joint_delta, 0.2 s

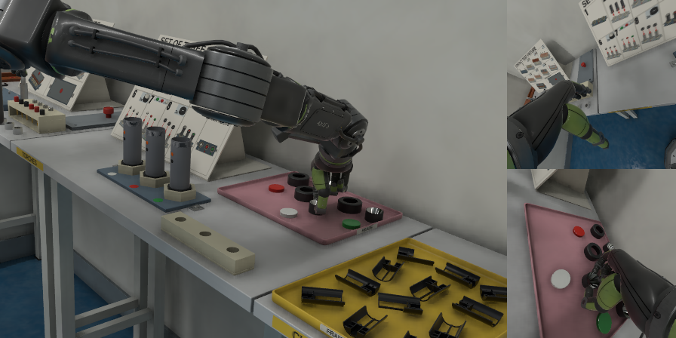R joints 54 77 -71 69 117 -44 -50, 483 -529 11, 1 0 -100, 91 42 0, 17, tips 17 23 106, 18 67 107, 6 44 71, -10 40 63, -21 39 56. L joints 87 67 -77 140 61 -85 72, 391 215 181, 0 -1 -100, -100 0 0, 96, tips 15 12 123, 21 -106 124, 4 -106 125, -13 -107 122, -28 -104 102. Torso joints 383. Base. Camera -523 -881 422, 85 42 -31, 46 -88 7

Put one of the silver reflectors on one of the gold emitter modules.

R502502501503499498502485t500504499i500494499m500500498r500500498l501500498 B500500500
